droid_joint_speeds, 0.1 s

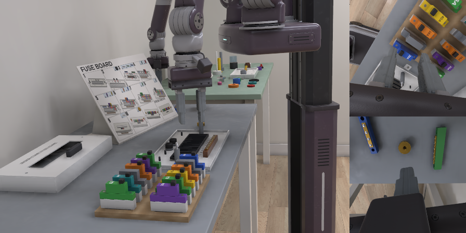R joints 46 58 15 83 1 23 -131, 367 -507 112, 1 0 -100, 99 -11 1, 0. L joints 50 32 34 94 0 20 -132, 301 469 180, 0 0 -100, 99 14 0, 37. Torso joints 852. Base. Camera 378 1518 427, -3 -97 -22, -100 5 -6

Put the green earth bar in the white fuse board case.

[-0.06, 0.12, -0.05, -0.14, -0.04, 0.09, 0.18, 0.57, -0.02, 0.01, 0.00, -0.01, -0.01, 0.01, 0.03, 0.61, 0.000, 0.000, 0.000, 0.00]
